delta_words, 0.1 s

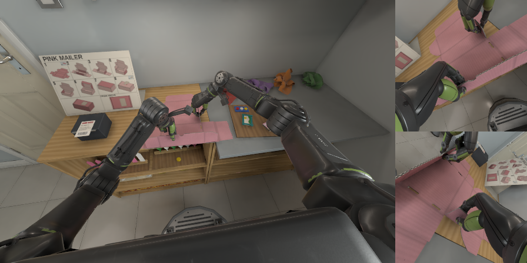R 9 503 513, -2 99 13, -99 0 -16, 0, tips 15 41 123, 23 54 124, 8 54 123, -10 43 56, -22 41 51. L -110 488 348, 10 97 -24, 15 -25 -96, 0, tips 14 -38 123, 22 -51 124, 5 -52 124, -10 -43 56, -22 -42 51. Base. Head -8 52. Camera 541, 0 79 61, 100 0 0

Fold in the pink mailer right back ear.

R left 1 near 1 tipaway 0t503520492i499493496m497489494r500500500l501500500 L right 3 up 6 near 18 tipaway 9 tipleft 1t503479491i498509496m500508496r500500500l500500500 B500500500
